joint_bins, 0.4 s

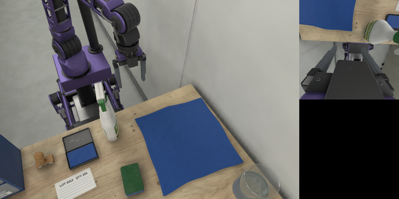R joints -23 7 1 96 -2 75 27, 426 170 191, 5 -2 -100, -4 -100 2, 80. Torso joints 45. Camera 915 10 751, -54 26 -80, 43 90 0

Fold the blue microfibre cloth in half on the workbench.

123 165 123 88 107 111 155 255 128
